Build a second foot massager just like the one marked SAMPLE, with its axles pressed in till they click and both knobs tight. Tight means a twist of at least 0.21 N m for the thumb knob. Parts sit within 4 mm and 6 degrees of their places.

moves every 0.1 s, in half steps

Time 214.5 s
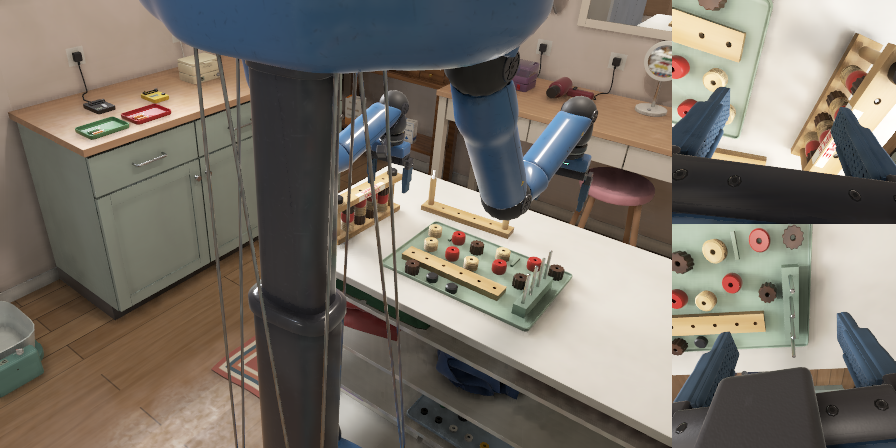C532 R637681570500600499585500448094e586645514 L537693615499600500415499552094e484653558

hold
L484500497500502500500
L460502496500506500500
L434504491500512500500
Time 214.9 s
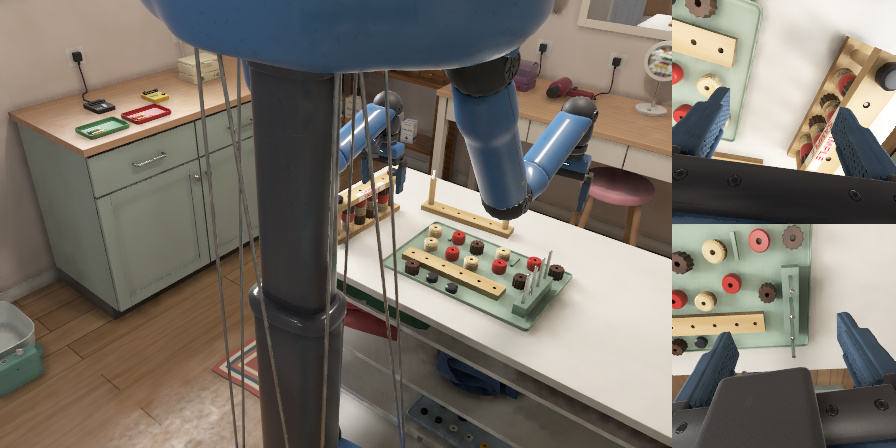C532 R637681570499600499585500448094e586645514 L532694615499600500416499555094e481654557

L415504484500516500500
L401504482500518500500
L397504481500518500500
L399504481500518500500
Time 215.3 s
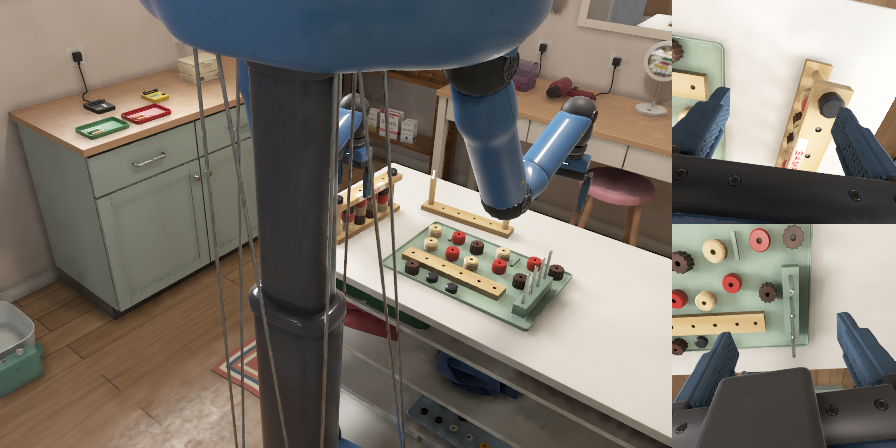C532 R637681570499600499585500448094e586645514 L510694611500600500425500566094e470657547

L403504486500518502500
L402506488500518502500
L400508488500518502500
L400508490500518502500
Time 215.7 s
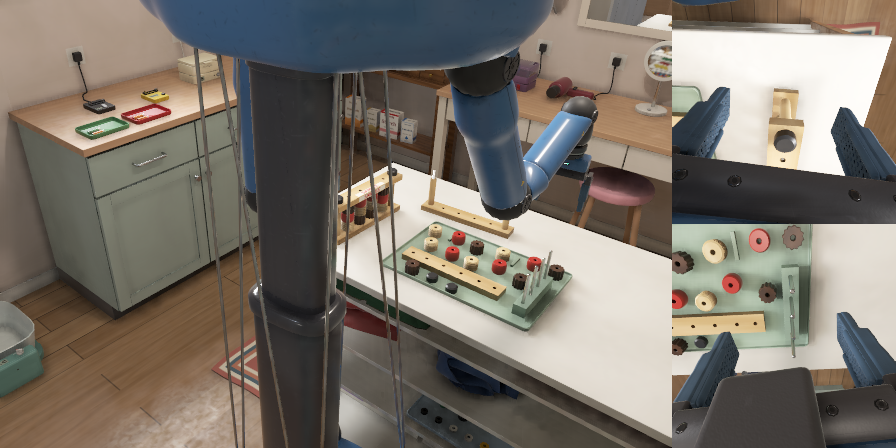C532 R637681570499600499585500448094e586645514 L488696608500600500435500576094e463658536

L402506490502518502500
L402506488502518502500
L400504488500518502500
L400502488500518502500
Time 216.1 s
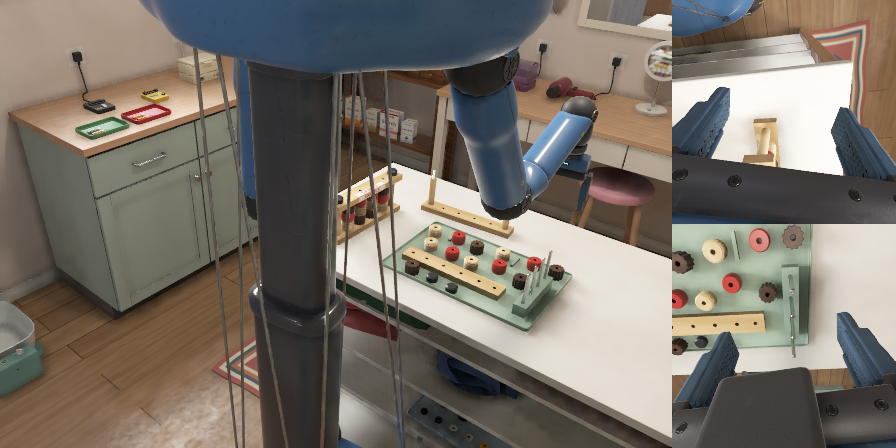C532 R637681570499600499585500448094e586645514 L466697605500600500446500584094e463657528

L404504488500518502500
L404504488500518502500
L400504490500518502500
L398504487500518502500
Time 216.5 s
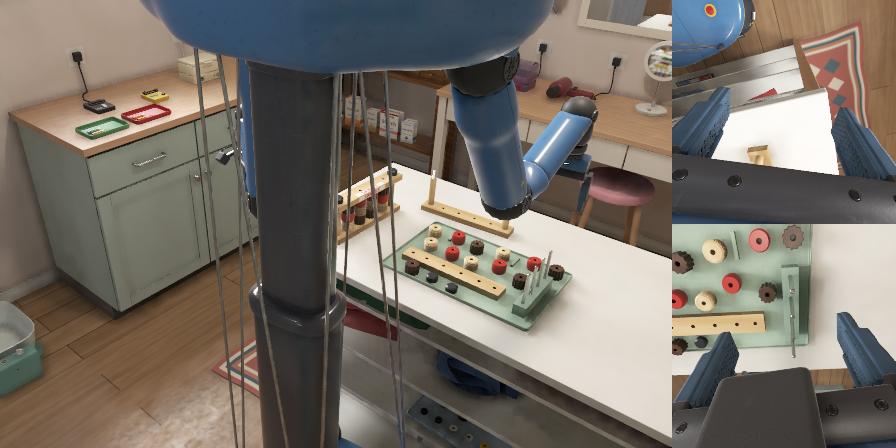C532 R637681570499600499585500448094e586645514 L445698603500600500458500591094e466657527

L399502485500518502500
L412502488500516502500
L436502491500510502500
L464502496500506502500
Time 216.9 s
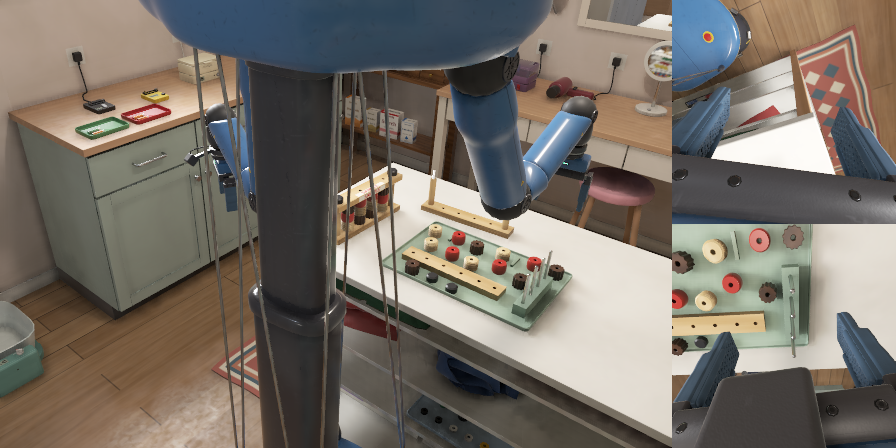C532 R637681570499600499585500448094e586645514 L428698600500600501467499595094e467658532

L486500501
hold
L500500500
hold
R500498498
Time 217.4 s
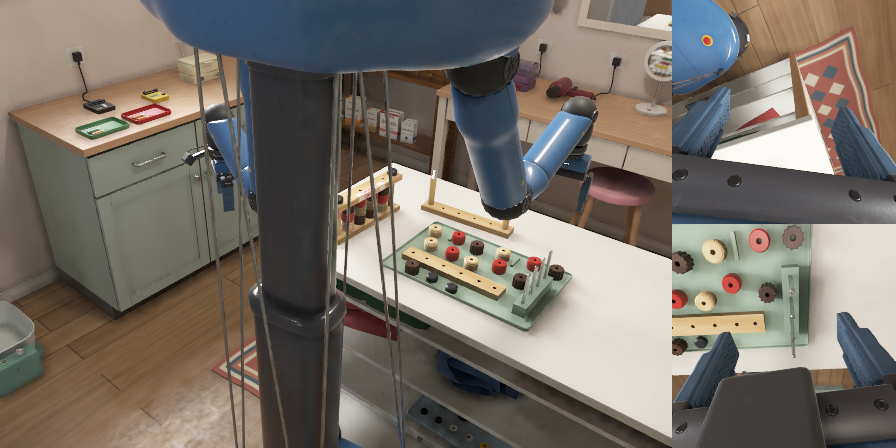C532 R637681570499600499585500448094e586645514 L428698600499600501468499595094e466658532

R504498498 B500502500
R508500498 B499504500
R510500496 B498506500
R510498494 B498507500
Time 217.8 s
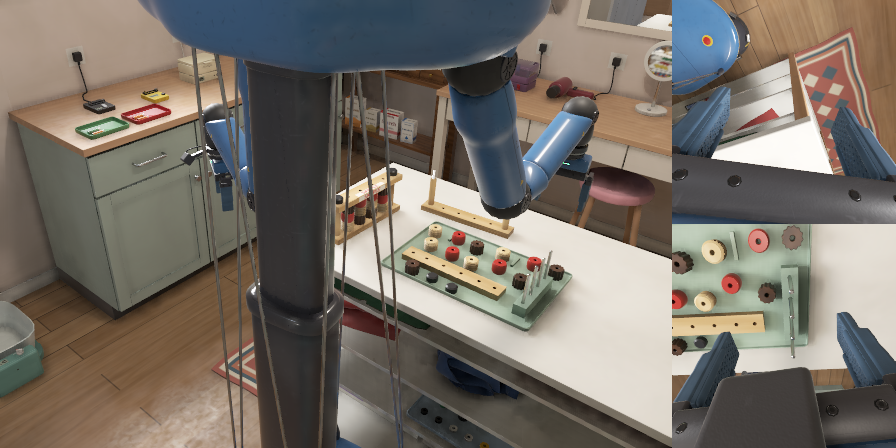C532 R638681570499600499585500448094e586645515 L426698601499600501468499595094e465658533

R514498495 B498509500
R520498493 B498510500
R522500493 B497511499
R524500493 B497512499
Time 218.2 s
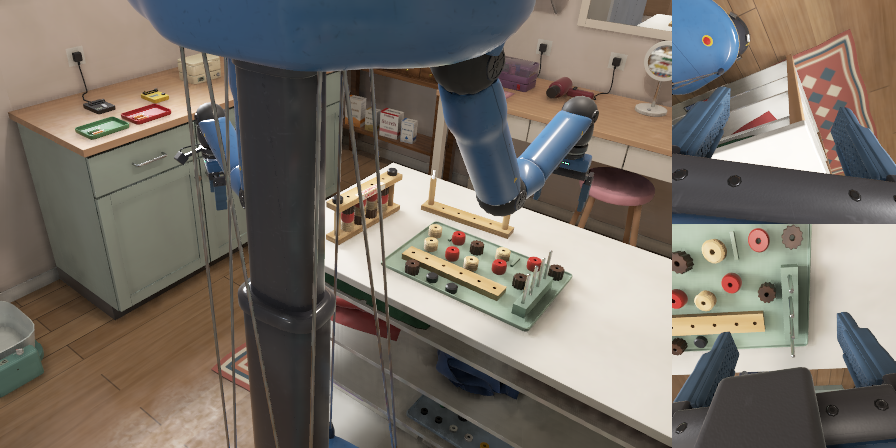C532 R638681570499600499585500448094e584644516 L422698602499600501468499595094e461658534

R526498491 B497514500
R529498489 B497514500
R526500491 B496515500
R528498491 B496515500
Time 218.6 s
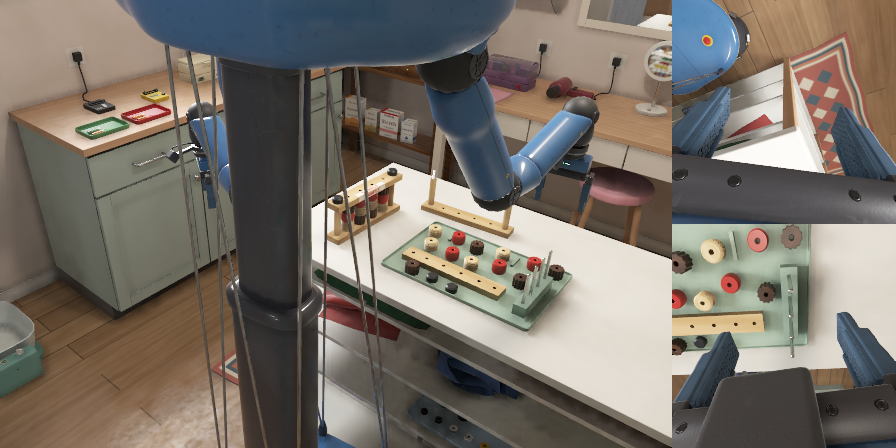C532 R638681570499600499585500448094e581642518 L416698604499600501468499595094e454658536

R531498489 B496516500
R531500489 B497515499
R531500489 B497515499
R528498491 B497515500
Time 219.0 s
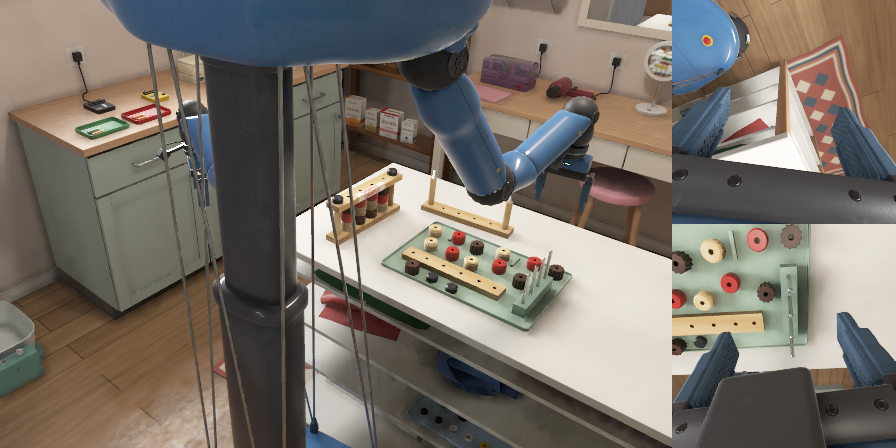C532 R638681569499600499585500448094e579640521 L409698606499600501469499595094e448658539

R526500491 B496514500
R524500491 B497513500
R524498491 B497512500
R522498491 B497511500
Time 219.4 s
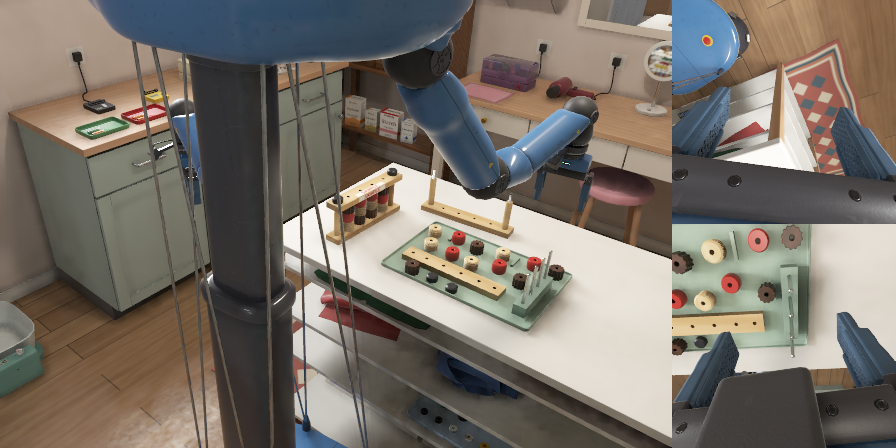C532 R638681570499600499585500448094e576638523 L404698608499600501468499595094e442658541

R518500493 B497509500
R516500495 B498508500
R514500497 B499506499
R510500496 B499505499
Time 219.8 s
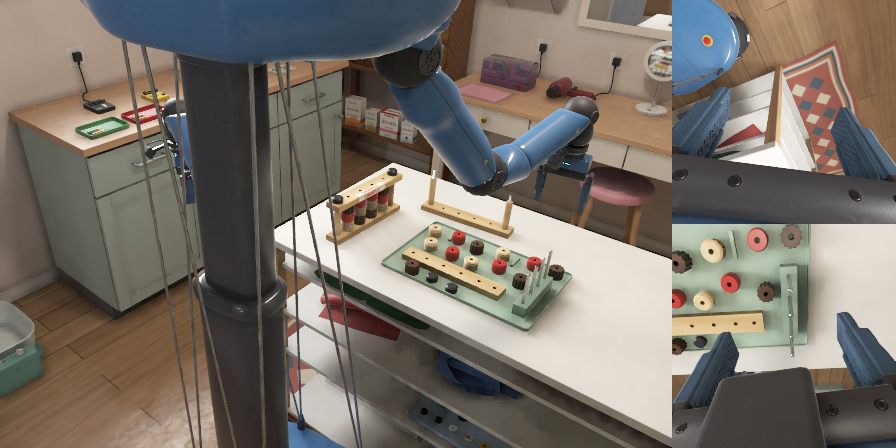C532 R638681569500600499585500447094e575637524 L400698610499600501469499595094e439658542

hold
hold
R498500500 B500500501
B500501502
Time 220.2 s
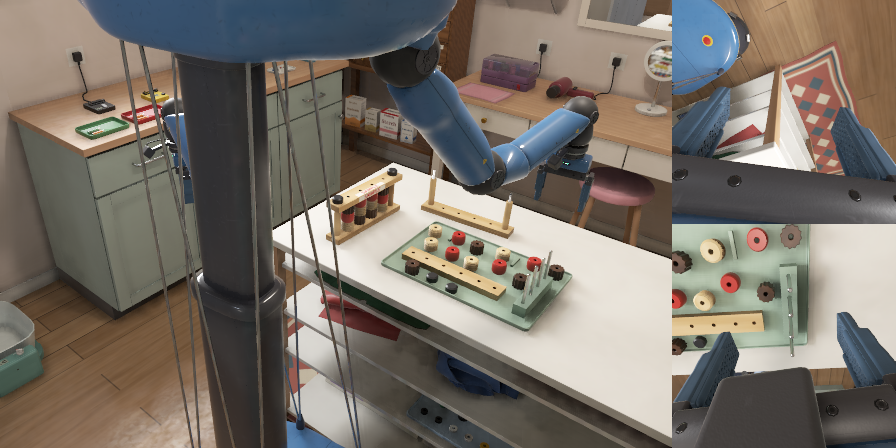C532 R638681569500600499585500447094e574636524 L399698610499600501469499595094e438658542

R500500496 B500500503
R502498492500502500500 B500500504
R505500488 B500500505
R507500484500502500500 B500500506
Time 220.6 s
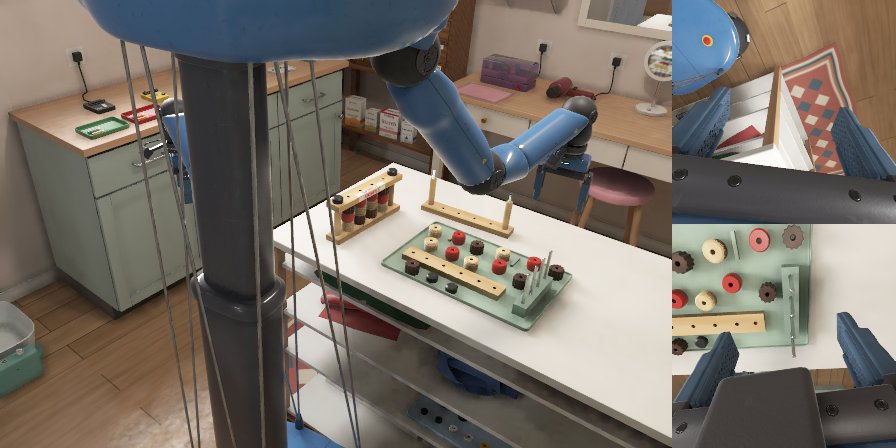C532 R637681570499600499585500448094e574637524 L398698609499600501467499595094e437658542

R507500482500504500500 B500500507
R509498480 B500500508
R509498478500504500500 B500500510
R509500474500504500500 B500500511
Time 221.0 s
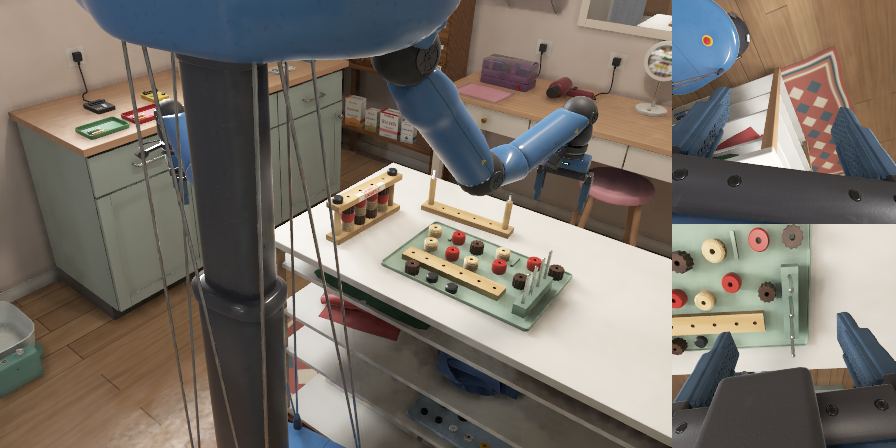C532 R637681570499600499585500448094e574637525 L395698607499600501465499594094e436658541

R511500472500504500500 B500500511
R511498470500504500500 B500500512
R513500469500506500500 B500500514
R513500467500506500500 B500500515
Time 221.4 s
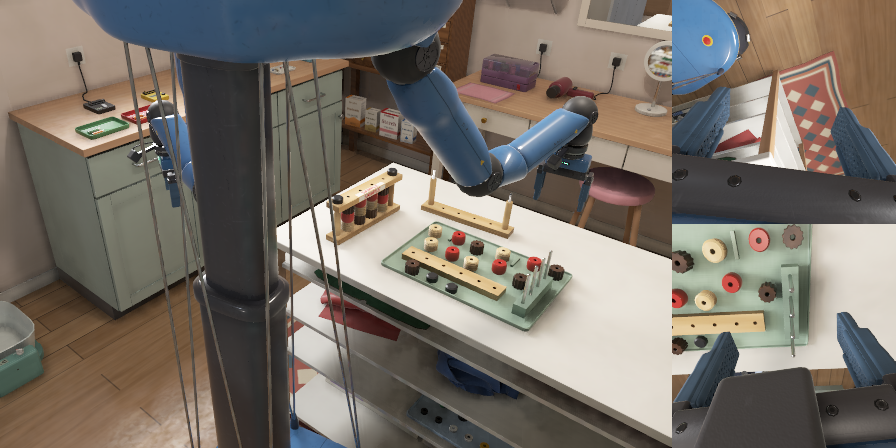C532 R637681570499600499585500448094e574638526 L391698604499600501461499592094e435658539

R514500465500506500500 B500500515
R516500461500506500500 B500500516
R516498459500508500500 B500500517
R516498459498508500500 B500500518
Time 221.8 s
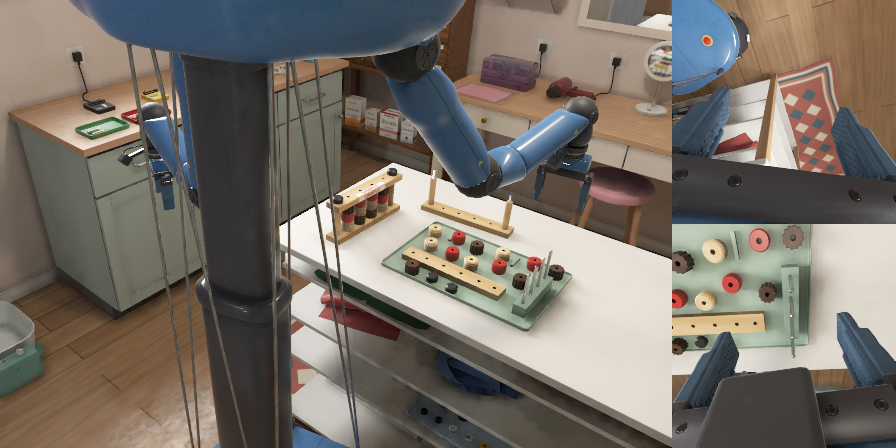C532 R637681570499600500585501448094e573640527 L386698600499600501457499590094e433658538

R518500457498508500500 B500500519
R518500455500508500500 B500500519
R518500453500508500500 B500500520
R518500451500508500500 B500500521
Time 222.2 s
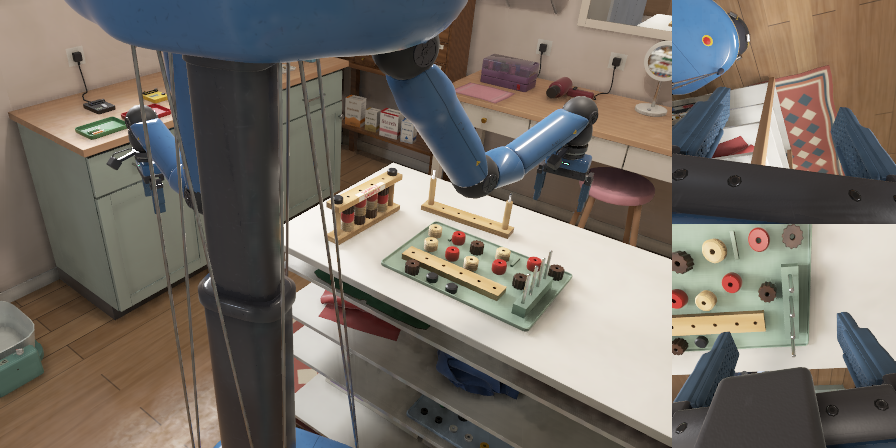C532 R637681570499600499585500447094e573641529 L381698595499600500452499587094e431658535

R520498451500508500500 B500500521
R520498449500508500500 B500500522
R520500447500508500500 B500500523
R520500447498508500500 B500500523
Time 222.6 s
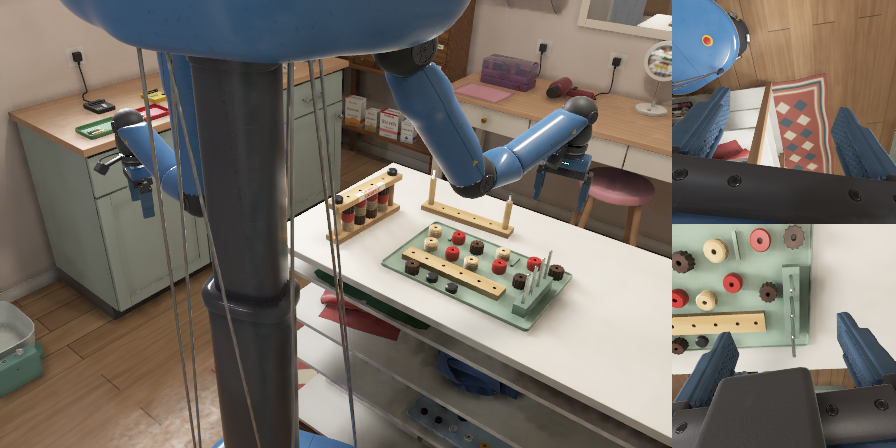C532 R637681570499600500585501448094e572642530 L374698588499600500446499584094e429658532

R520500447498510498500 B500500523
R522500445500510498500 B500500523
R523500443500510500500 B500500524
R523500443500510500500 B500500524
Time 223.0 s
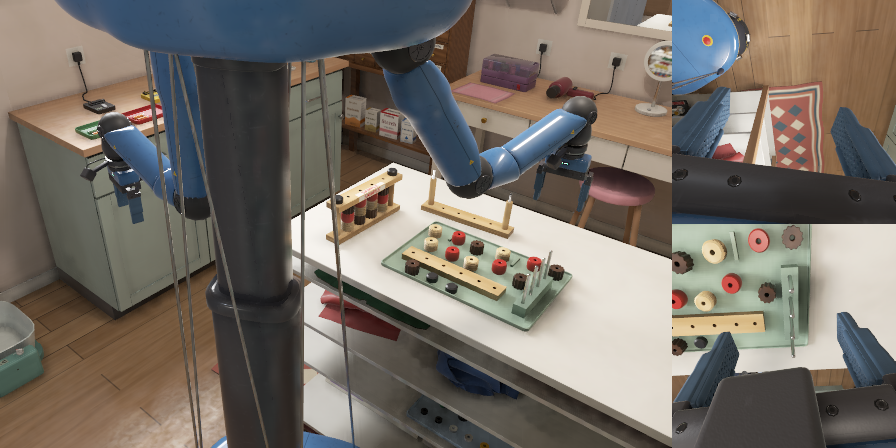C532 R637681570500600499585500448094e571643533 L368698581499600500440499580094e426658529

R521500443500510500500 B500500524
R521500443500510500500 B500500524
R523500443500510500500 B500500525
R523498443498510500500 B500500525
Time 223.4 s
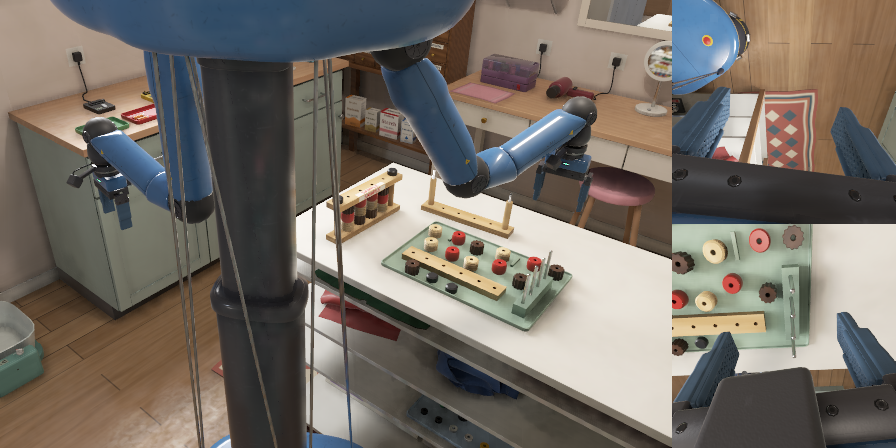C532 R637681570500600500585500448094e569644535 L363698573499600500434499575094e424658526

R523498443498510500500 B500500524
R523500443500508500500 B500500524
R523500443500508500500 B500500524
R522500445500510500500 B500500524
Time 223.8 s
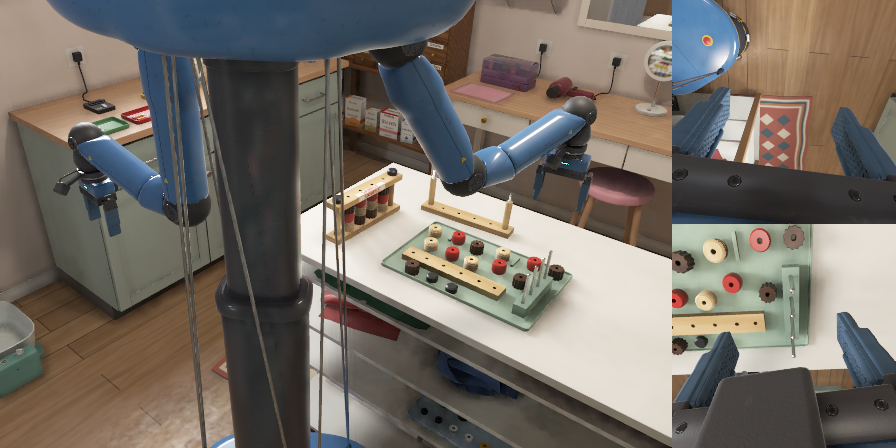C532 R637681570499600499586500448094e569644537 L357698565499600500428499570094e423658522

R522500445500510500500 B500500524
R522500445500510500500 B500500524
R520498445498510500500 B500500523
R520498447498508500500 B500500523
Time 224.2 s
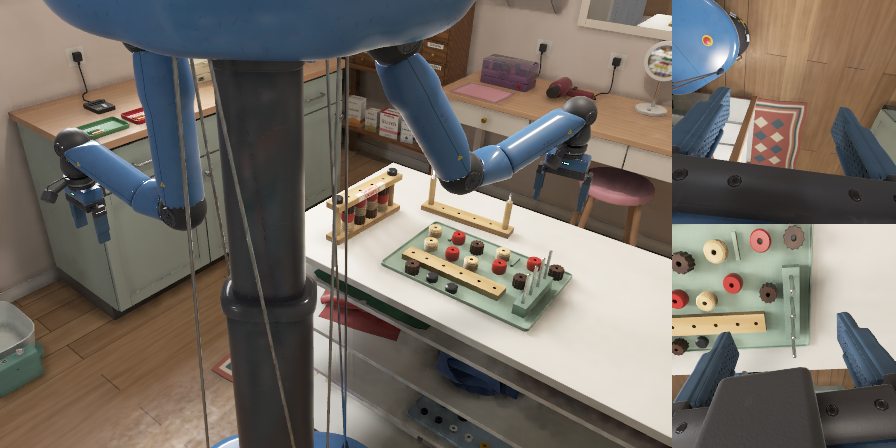C532 R637681570499600499585500448094e568645540 L353698556499600500423499564094e421658519

R520500449500508500500 B500500523
R520500449500510500500 B500500522
R520500449500510500500 B500500521
R520500451500508500500 B500500521
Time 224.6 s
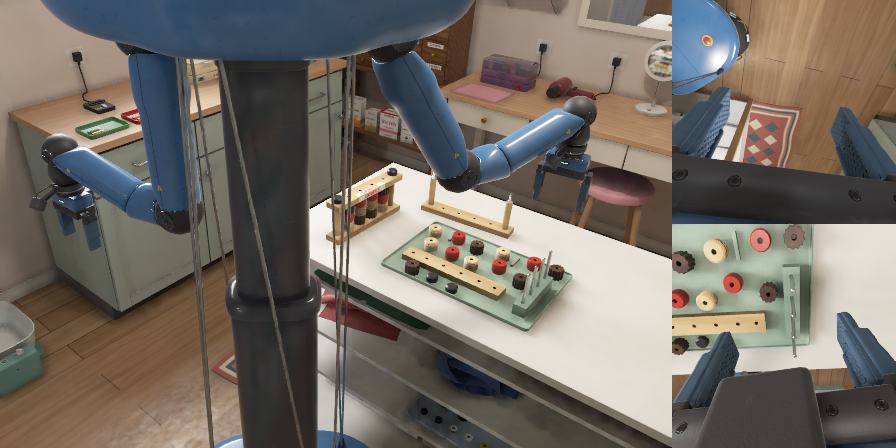C532 R637681570499600499585501448094e567645542 L349698548499600500419499559094e420658515

R520500453500508498500 B500500521
R518498455498508498500 B500500520
R516498457498506500500 B500500519
R518500459500506500500 B500500518
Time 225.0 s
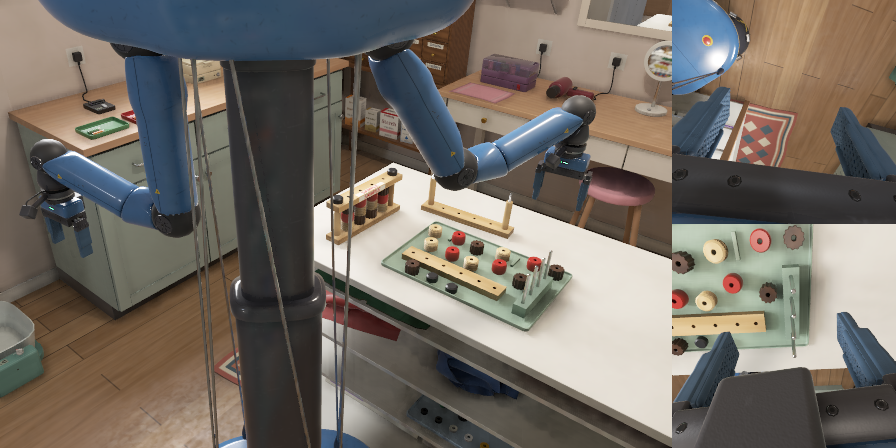C532 R637681570500600499586500448094e566645544 L347698540499600500416499554094e419658512

R518500461500508500500 B500500517
R516500463500508500500 B500500516
R514500463500506500500 B500500515
R513500467500504500500 B500500515
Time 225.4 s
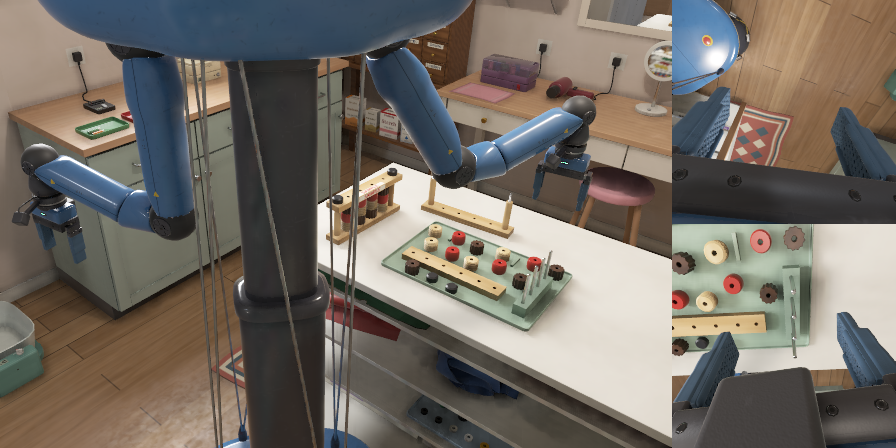C532 R637681570500600499585500448094e565644546 L345698534499600500413499549094e419658510

R513500469500506500500 B500500514
R511498470 B500500513
R511498472500504500500 B500500512
R511500474500504500500 B500500511
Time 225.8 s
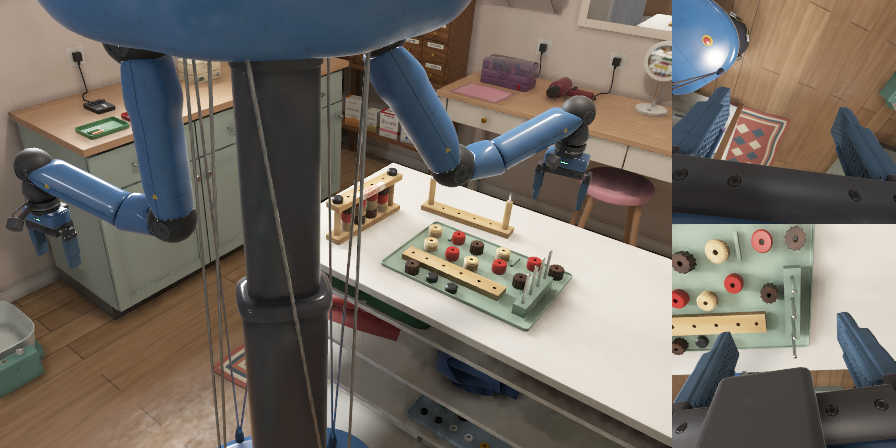C532 R637681571499600500586500448094e565644547 L344698529499600500411499546094e418658507

R509500476498504500500 B500500509
R507498480498504500500 B500500508
R507498484500504500500 B500500508
R507500486 B500500507
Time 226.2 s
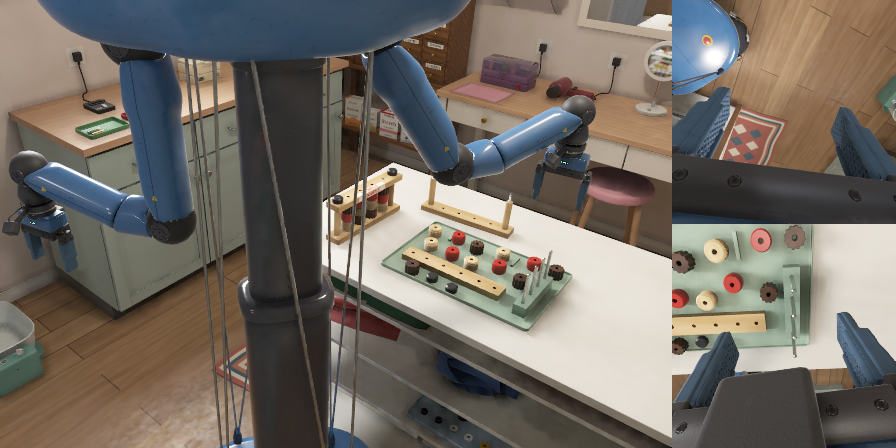C532 R637681571499600499585500448094e564644548 L343698526499600500410499543094e418658506

R505500488500502500500 B500500505
R504500490 B500500504
R502500492 B500500503
R502500496
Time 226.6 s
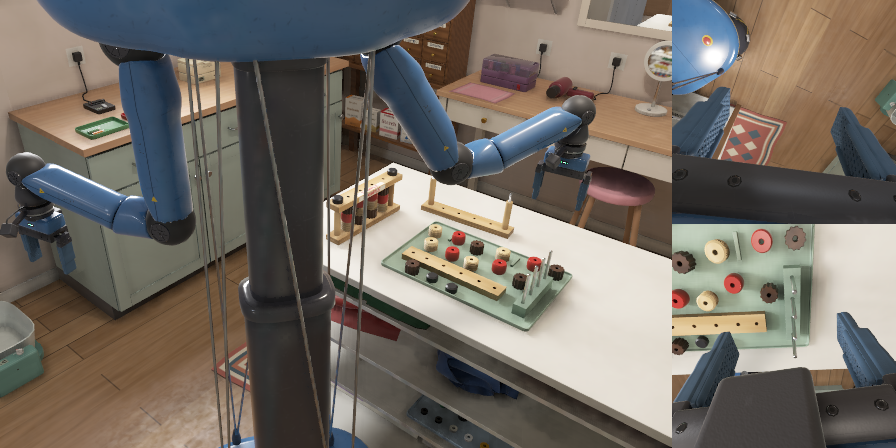C532 R637681571499600499586500448094e564644549 L343698524499600500409499542094e418658505

R500500498 B500500501
hold
hold
hold
R500502500 L500502500
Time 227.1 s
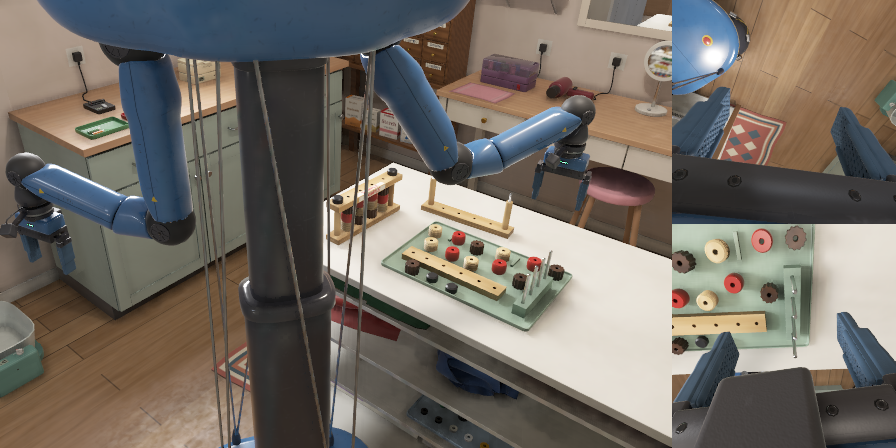C532 R637681571499600499586500449094e564644549 L343698524499600500409499542094e418658505

R500512500e500512500 L500512500e500512500
R500528500e500530500 L500528500e500530500
R500540500e500542500 L500540500e500540500
R500548500e498542500 L500548500e502542500
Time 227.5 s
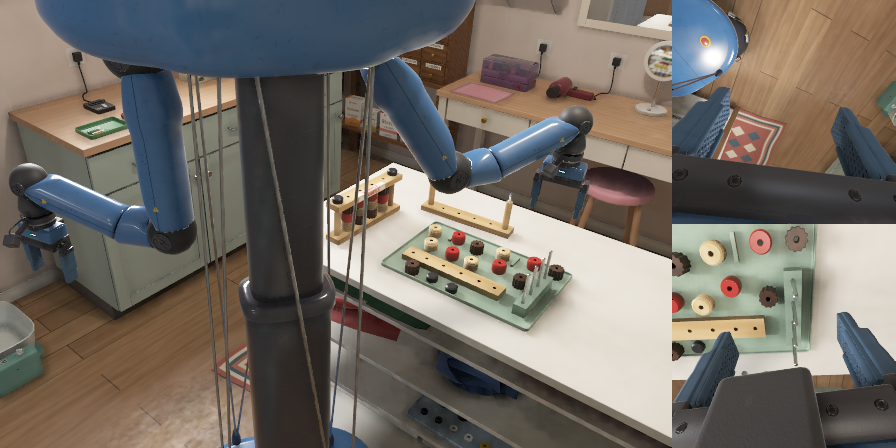C532 R637688571499600499586500449094e564649549 L343706524499600500409499542094e418663505

R500548500e498542500 L500548500e502540500
R500544500e498542500 L500544500e502540500
R500540500e500540500 L500540500e500540500
R500540500e500540500 L500540500e500540500
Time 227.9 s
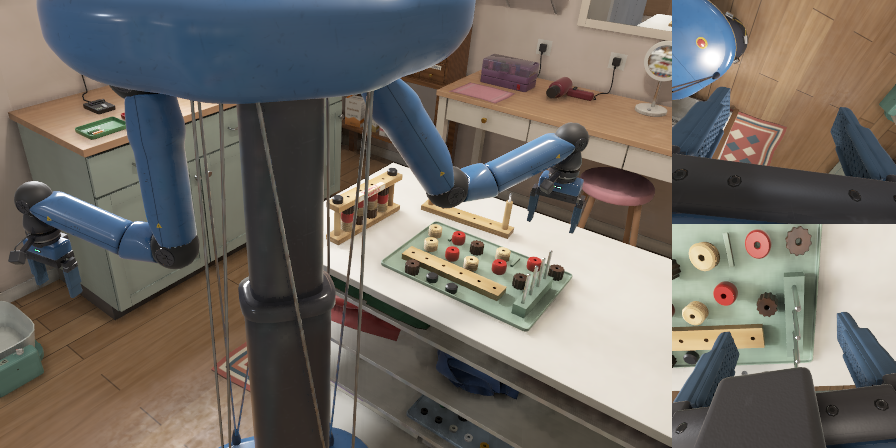C532 R637698571499600499586500449094e564658549 L343716524499600500409499542094e419672505

R500538500e500540500 L500538500e500540500
R500538500e500540500 L500538500e500540500
R500538500e500540500 L500538500e500540500
R500532500e502538500 L498532500e498540500
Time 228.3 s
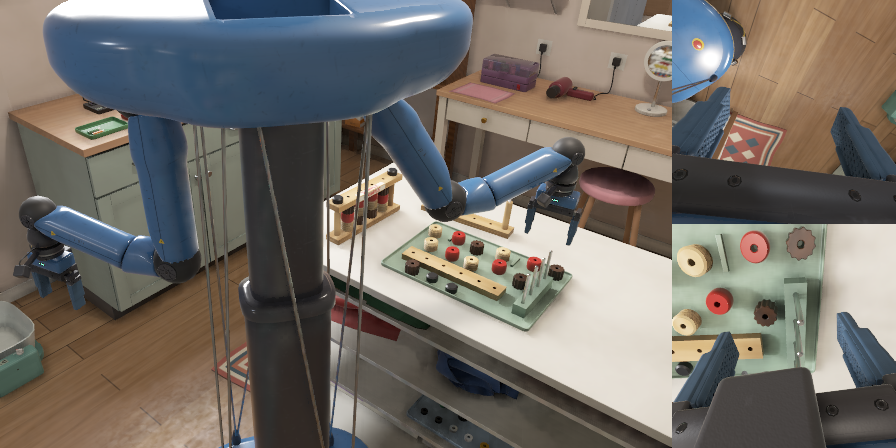C532 R637707571499600499586500449094e564667549 L343724524499600500409499542094e419681505

R500518500e504530500 L498518500e496534502
hold
hold
hold
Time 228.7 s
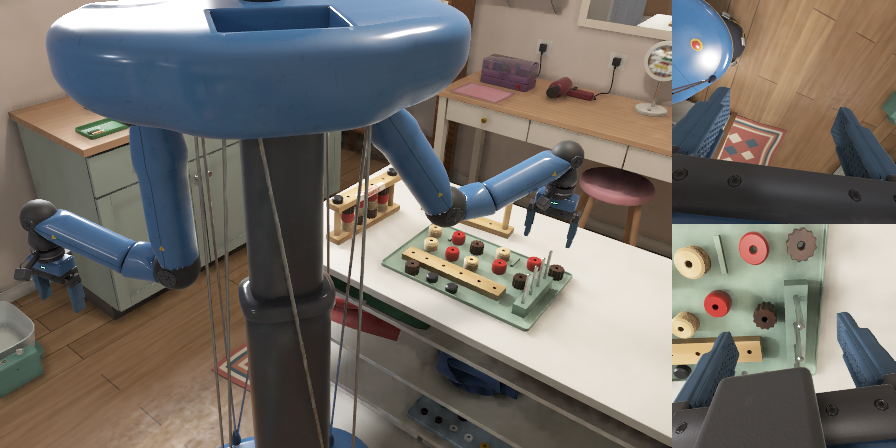C532 R637708571499600499586500449094e564671549 L342726524499600500409499542094e418685505

hold
hold
R504508494500504500460
R509516486500508500460
R513524483500508500460
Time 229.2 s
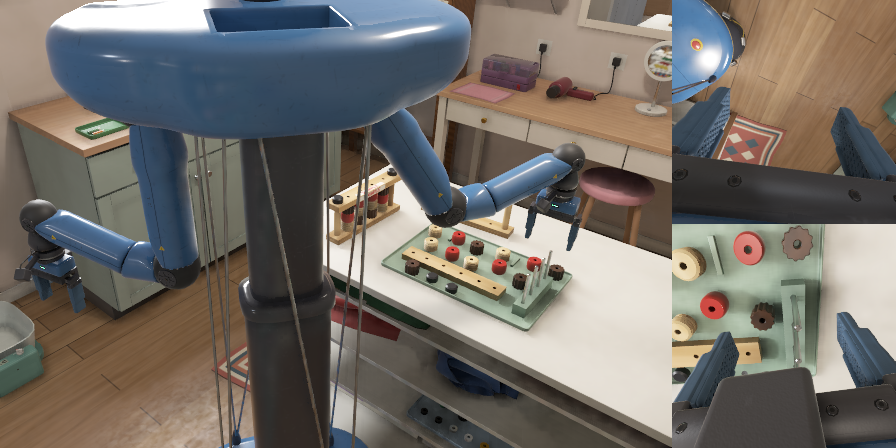C532 R638710570499600499584500446094e564671548 L342726524499600500409499542094e418685505

R515530485500508500500
R508536490500506500460
R502540496500502498467
R498544500
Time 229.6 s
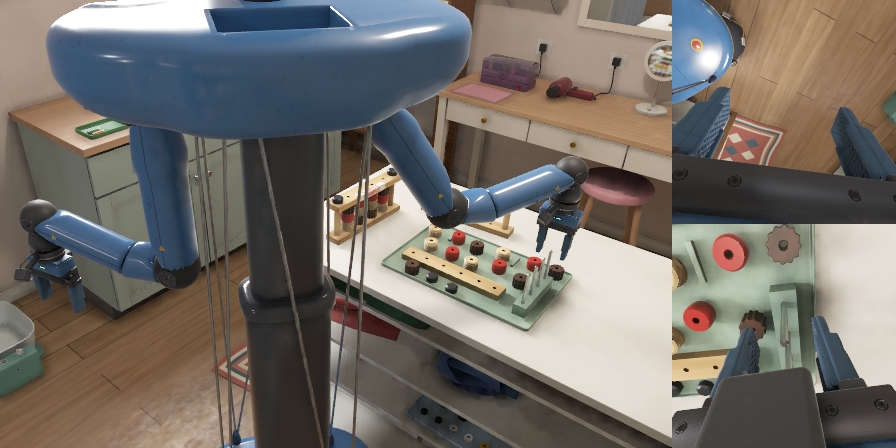C532 R640718567499600499582500443044e564671547 L343726524499600500409499542094e418685505

R500544500500500500500
R500534500
R502520500
R502510500
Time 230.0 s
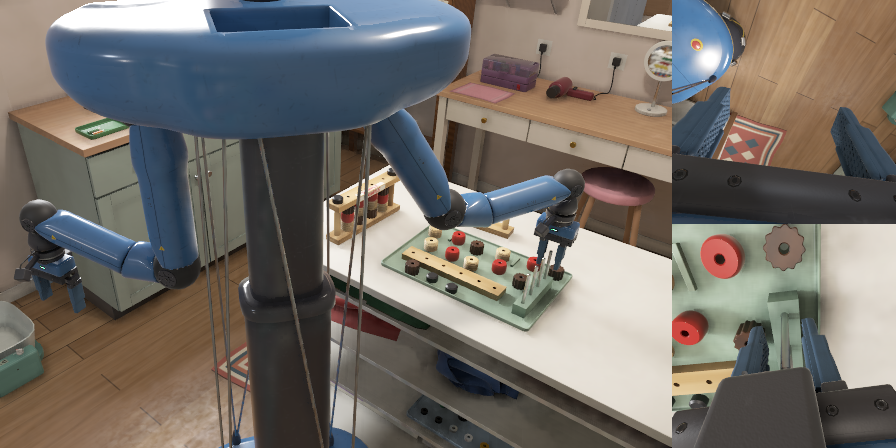C532 R640725567499600499582500443034e563672547 L343726524499600500409499542094e418685505

hold
hold
hold
R496500500500500500466
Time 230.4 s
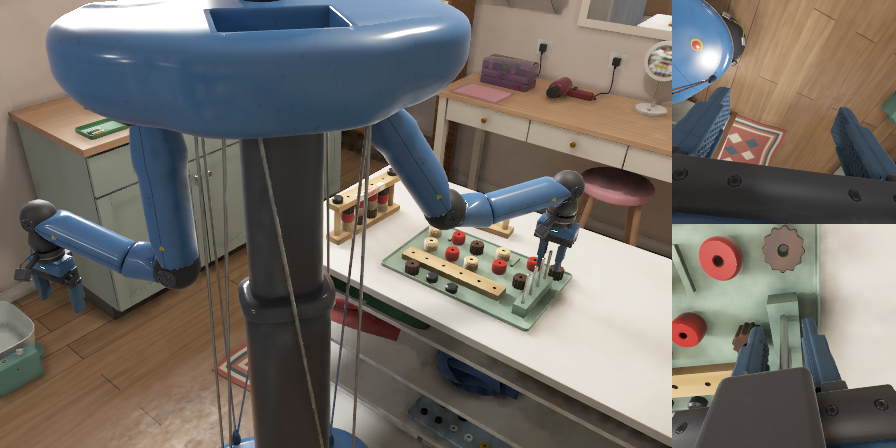C532 R640726567499600499582500443034e563672547 L342726524499600500409499542094e418685505

R496500498
hold
hold
hold
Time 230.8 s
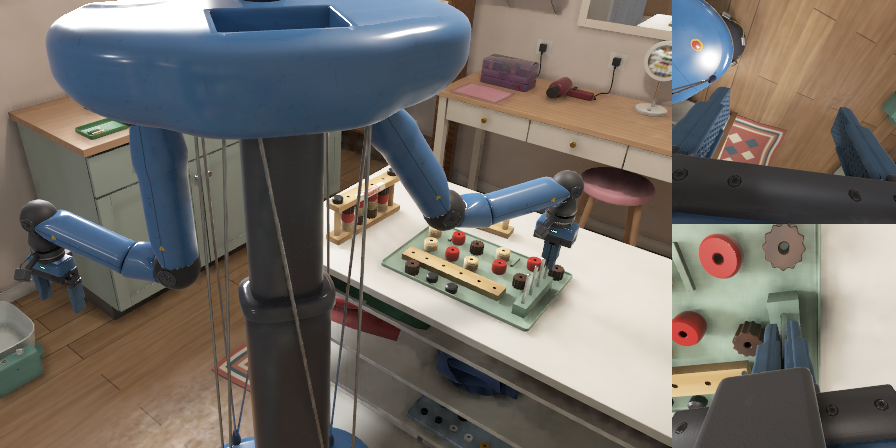C532 R639726567499600499582500443007e563672547 L343726524499600500409499542094e418685505

hold
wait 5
R500480500
R500458500
R500440502
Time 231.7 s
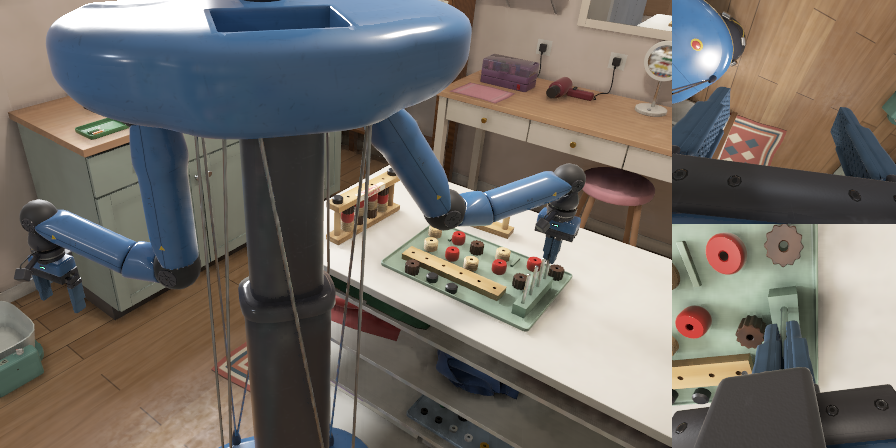C532 R639720567499600499582500443007e563672547 L343726524499600500409499542094e418685505

R498432506
R491450528
R480476551
R473494569
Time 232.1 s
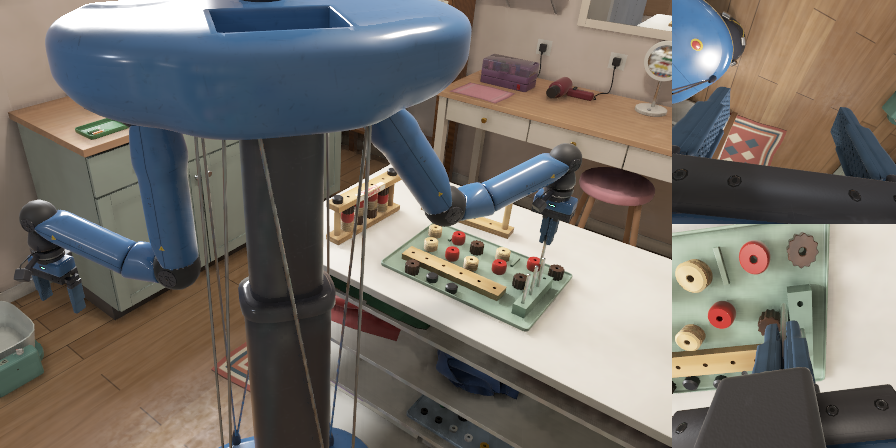C532 R636711575500600499582500443007e564671550 L343726524499600500409499542094e418685505

R471500577
R470500579
R470500579
R471500577
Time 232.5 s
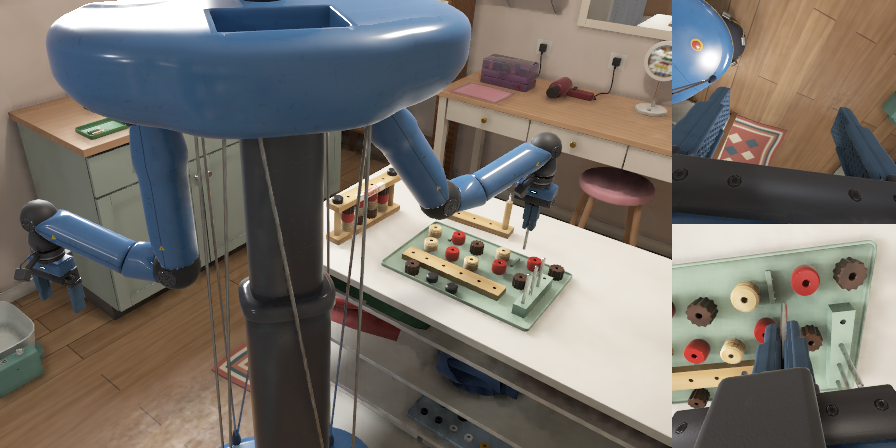C532 R630711593499600499582500443007e562671557 L343726524499600500409499542094e418685505

R471498577
R471498577
R473498575
R473498575
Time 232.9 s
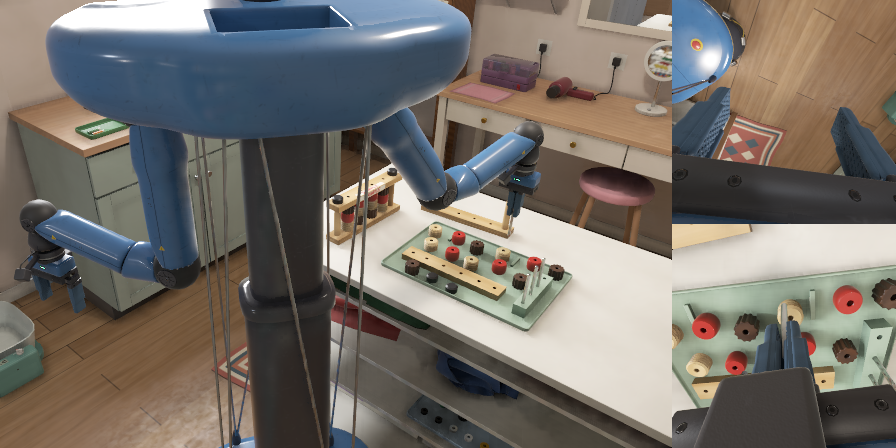C532 R624711610499600499582500443007e561669564 L343726524499600500409499542094e418685505

R471498575
R471498575
R473500575
R481502575
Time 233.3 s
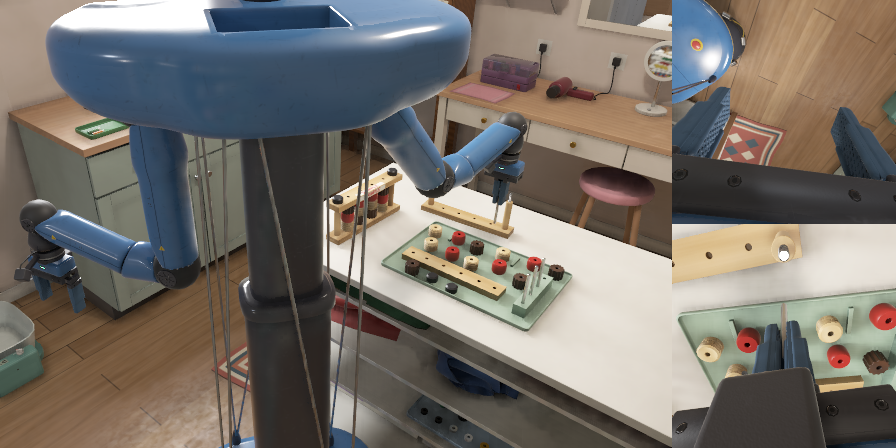C532 R617711626499600499582500443007e560665573 L342726524499600500409499542094e418685505

R491506574
R507512572
R519518565
R518524543
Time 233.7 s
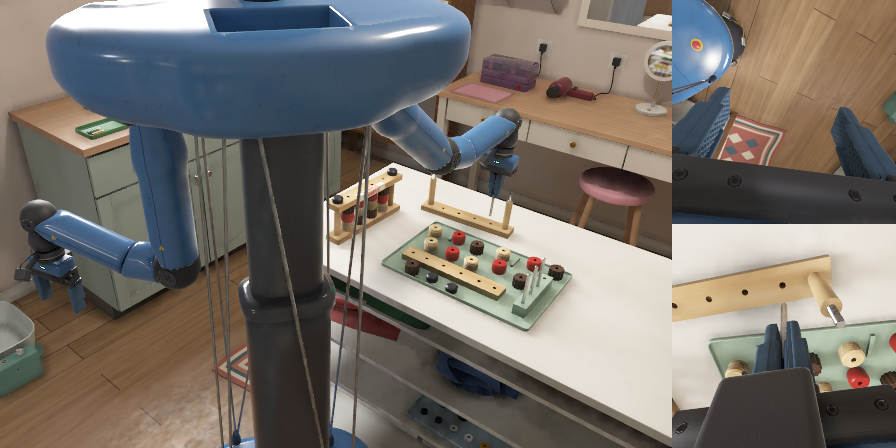C532 R619715642499600498582500443007e564655583 L343726524499600500409499542094e418685505

R511524519
R504514504 L500500498
hold
hold
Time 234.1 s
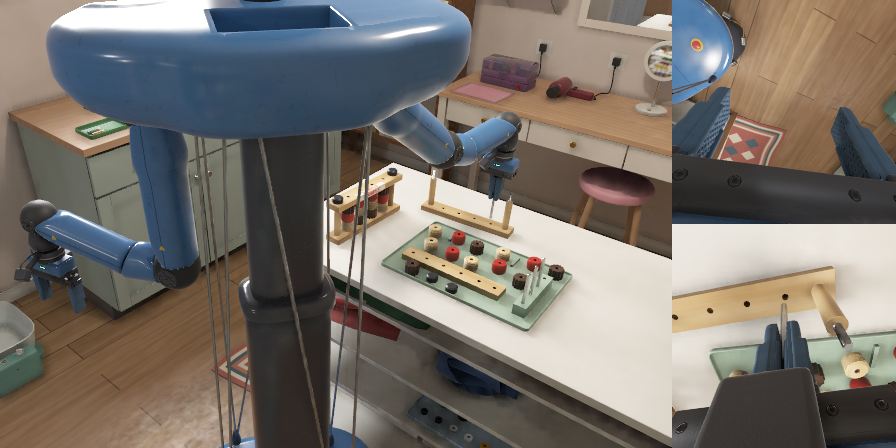C532 R620717643499600499582500443007e566652586 L343726524499600500409499542094e418685505

R500500498 L500500500
hold
R502504500
R504510500
